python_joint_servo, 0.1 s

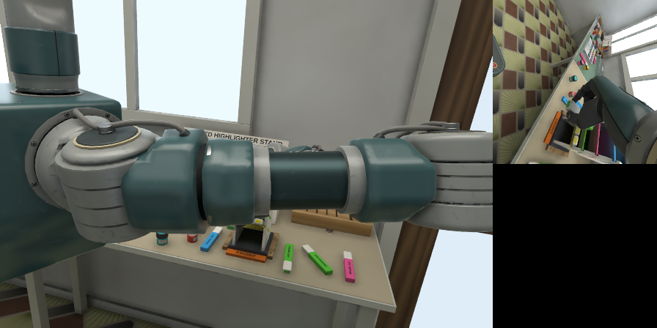R joints 100 50 -113 124 111 -34 -70, 405 -2 169, 34 21 -91, -50 86 1, 10, tips 15 29 124, 15 63 125, 6 45 63, -10 42 56, -22 42 51. Torso joints 708. Base. Camera -78 -471 542, 70 64 -32, 69 -72 8
arm.servo_j([1.748, 0.867, -1.968, 2.157, 1.935, -0.599, -1.222])
arm.gripper.move(0.010)
arm.move_thumb(0.015, 0.029, 0.124)
arm.move_index(0.015, 0.063, 0.125)
arm.move_middle(0.006, 0.045, 0.063)
arm.move_ring(-0.010, 0.042, 0.056)
arm.move_little(-0.022, 0.042, 0.051)
torso.move(0.708)
base.move(0.000, 0.000, 0.000)

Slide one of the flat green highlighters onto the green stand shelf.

arm.servo_j([1.756, 0.816, -1.940, 2.092, 1.998, -0.619, -1.251])
arm.gripper.move(0.000)
arm.move_thumb(0.017, 0.049, 0.117)
arm.move_index(0.019, 0.043, 0.118)
arm.move_ring(-0.011, 0.042, 0.056)
